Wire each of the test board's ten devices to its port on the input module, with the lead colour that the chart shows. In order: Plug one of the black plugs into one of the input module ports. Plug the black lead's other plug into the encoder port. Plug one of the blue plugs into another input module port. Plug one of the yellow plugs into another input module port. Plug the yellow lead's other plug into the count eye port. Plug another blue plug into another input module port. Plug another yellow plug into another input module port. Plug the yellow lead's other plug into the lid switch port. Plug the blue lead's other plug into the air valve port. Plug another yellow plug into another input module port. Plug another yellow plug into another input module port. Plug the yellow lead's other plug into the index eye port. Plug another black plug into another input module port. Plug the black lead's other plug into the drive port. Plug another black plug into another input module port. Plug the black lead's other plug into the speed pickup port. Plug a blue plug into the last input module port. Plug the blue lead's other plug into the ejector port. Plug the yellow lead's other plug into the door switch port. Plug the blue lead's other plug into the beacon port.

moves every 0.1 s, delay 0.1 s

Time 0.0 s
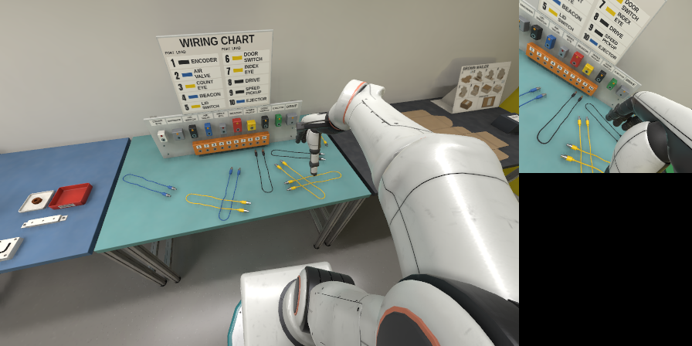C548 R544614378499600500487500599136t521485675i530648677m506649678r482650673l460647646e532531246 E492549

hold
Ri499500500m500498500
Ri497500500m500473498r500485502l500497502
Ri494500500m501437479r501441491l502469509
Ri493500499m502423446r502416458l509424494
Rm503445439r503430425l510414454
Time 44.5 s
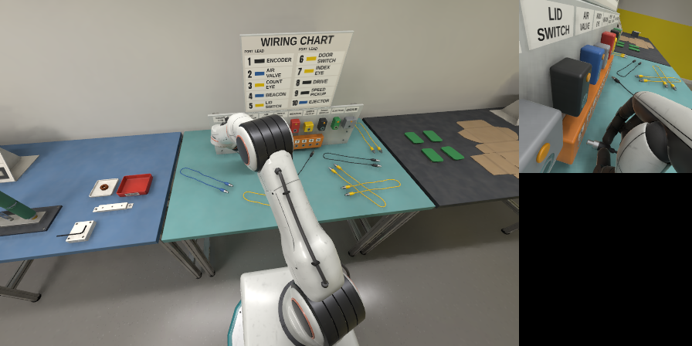C549 R500678433499593537600500504001t525550655i526580657m509564588r485562579l468560572e507565325 E492549

hold
hold
hold
hold
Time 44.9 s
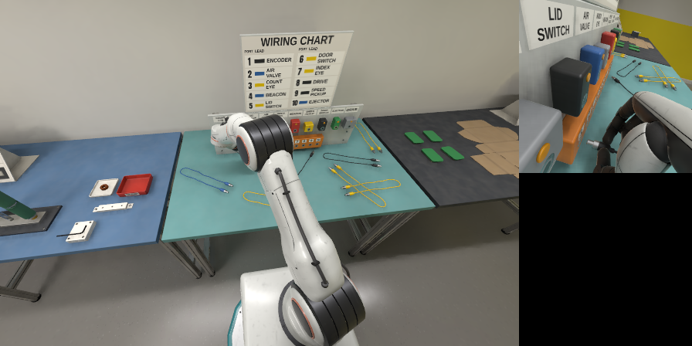C549 R500678433499593537600500504001t525550655i526580657m509564588r485562579l468560572e507565325 E492549

hold
hold
hold
hold
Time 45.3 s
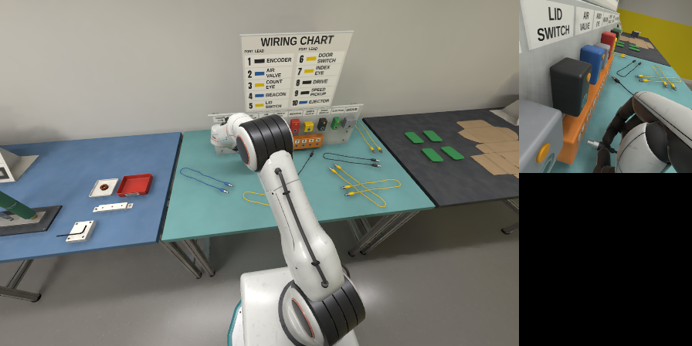C549 R500678433499593537600500504001t525550655i526580657m509564588r485562579l468560572e507565325 E492549

hold
hold
hold
hold
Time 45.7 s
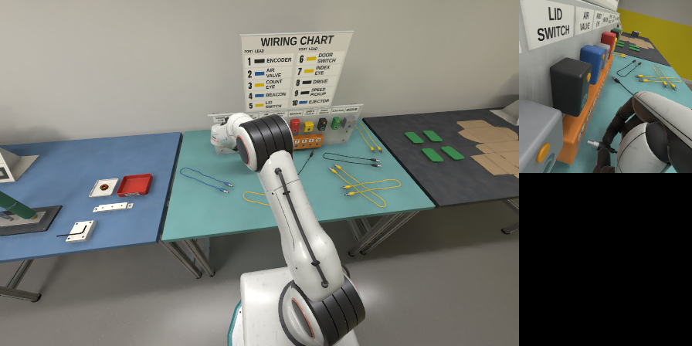C549 R500678433499593537600500504001t525550655i526580657m509564588r485562579l468560572e507565325 E492549

hold
hold
hold
hold
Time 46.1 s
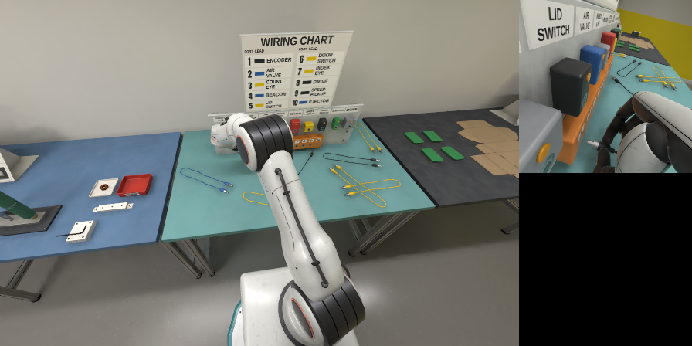C549 R500678433499593537600500504001t525550655i526580657m509564588r485562579l468560572e507565325 E492549

hold
hold
hold
hold
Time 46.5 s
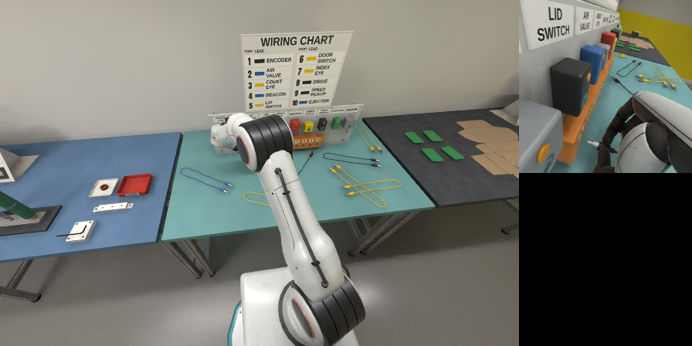C549 R500678433499593537600500504001t525550655i526580657m509564588r485562579l468560572e507565325 E492549

hold
hold
hold
hold
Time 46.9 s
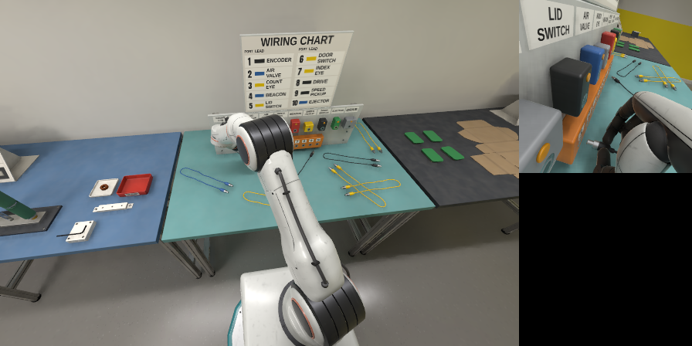C549 R500678433499593537600500504001t525550655i526580657m509564588r485562579l468560572e507565325 E492549

hold
hold
hold
hold
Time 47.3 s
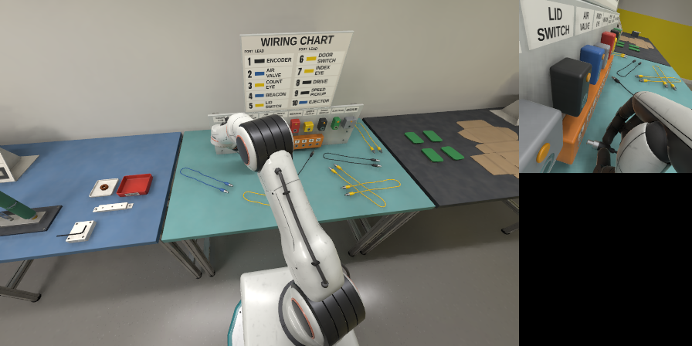C549 R500678433499593537600500504001t525550655i526580657m509564588r485562579l468560572e507565325 E492549

hold
R500500499t500505498i501494497m500500501l501499501
R500500500501499500500t500507497i501493496
R499500502501498500500i501492496
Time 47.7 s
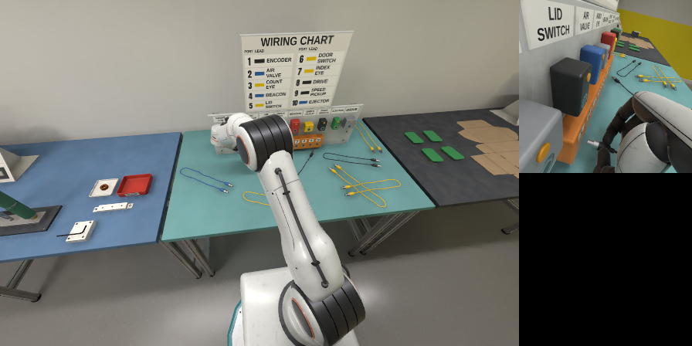C549 R499678433499593538600500504000t525550655i526580657m509564589r485562579l468560572e507565325 E492549

R499500502500498500500t501509497i501491496l501500500
R499500502
R500499501500499501500
R500499500
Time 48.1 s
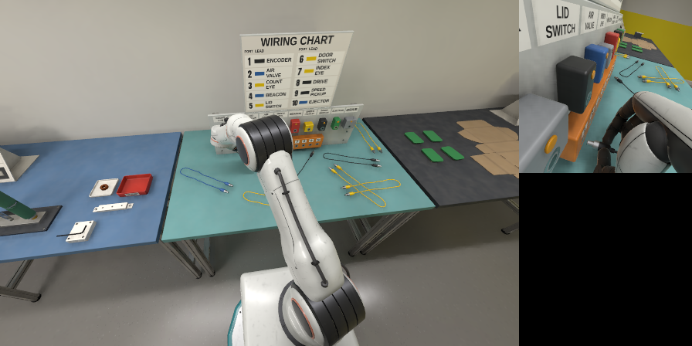C549 R498679434498593538600500506000t525551655i526580657m509564589r485562579l469559572e507565326 E492549

hold
hold
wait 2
R502499500
R502500501
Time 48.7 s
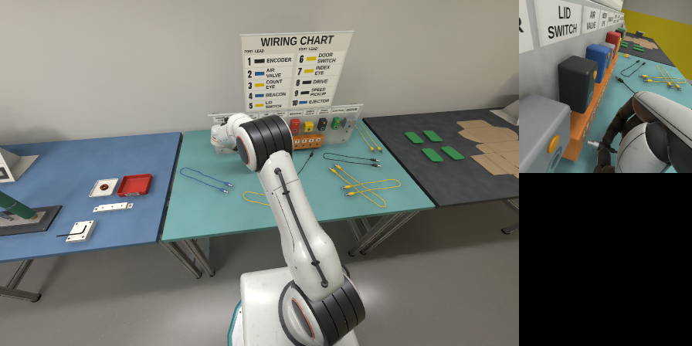C549 R498679434497593538600501507000t525551655i526580657m509564589r485562579l469559572e507565326 E492549

R502500501500500499500
R501500501
R501499502
hold
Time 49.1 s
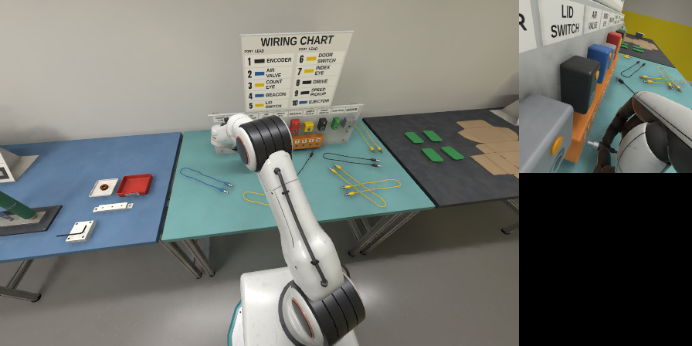C549 R499679435498593538600500507000t525551655i526580657m509564589r485562579l469559572e507566326 E492549

R501498501
R501499502
R501499502
R501499502
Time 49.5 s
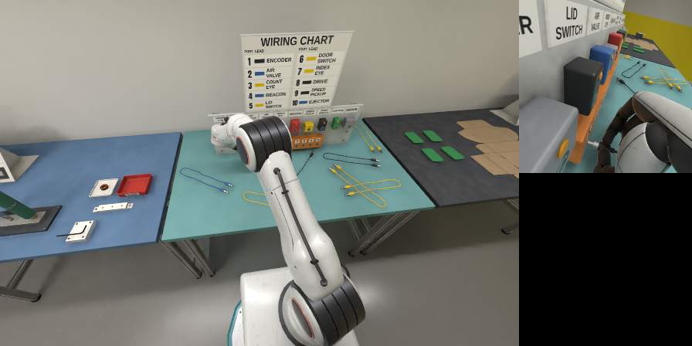C549 R499679436498593537600500506000t524551655i526580657m509564589r485562579l469559572e507567327 E492549

R501498503t502509496i502491495
R501499499t502511495i502489494
Rt503512495i502488494
hold
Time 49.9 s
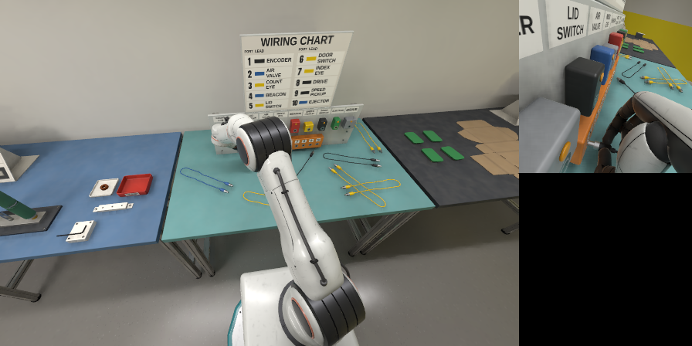C549 R499679436498593538600500507000t524551655i526580657m509564589r485562579l469559572e507567327 E492549

hold
hold
hold
Rt502508496i502492495m500500499
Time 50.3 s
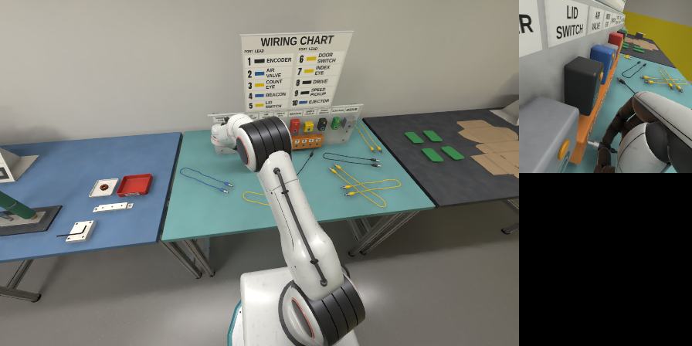C549 R499679436498593538600500507000t524551655i526580657m509564589r485562579l469559572e507567327 E492549

R501498501i501492496
hold
R500499502t502509496i502491495
Rt502511495i502489494
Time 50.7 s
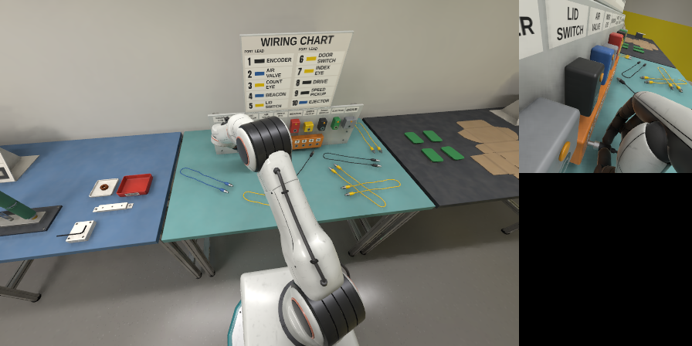C549 R499679437498593538600500506000t524551654i526580657m509564588r485562579l469559572e507567327 E492549

R501499501t503513494i502487493
R501498500500499500500t504515493i503486492
R501499499t504517492i503484491
Rt504518492i504483491
